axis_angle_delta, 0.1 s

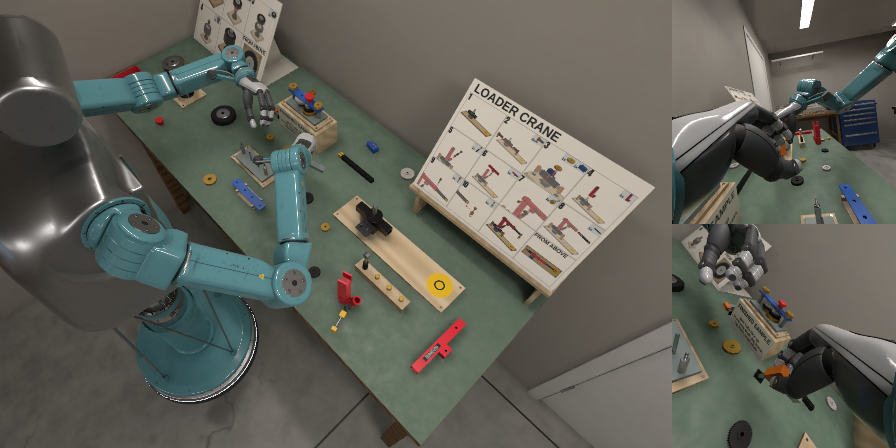R 534 -110 134, 15 21 -97, 88 42 23, 11, tips 15 34 124, 24 60 125, 6 60 125. L 502 45 183, -48 -64 -60, -31 77 -56, 34, tips 15 -22 124, 24 -71 125, 7 -72 125. Base. Camera 77 -740 1043, 35 39 -85, 74 -68 0

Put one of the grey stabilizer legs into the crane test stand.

right position: 1.5 -2.0 -1.5; rotation: -0.59 0.20 -0.78 10.0; gripper: 0.0; thumb: 0.2 1.5 -0.5; index: -0.1 -0.7 -0.2; middle: 0.0 -0.6 -0.3
left position: 0.0 0.0 0.0; gripper: 3.4; thumb: 0.0 0.0 0.0; index: 0.0 0.1 0.0; middle: 0.0 0.1 0.0
base: 0.0 0.0 0.0
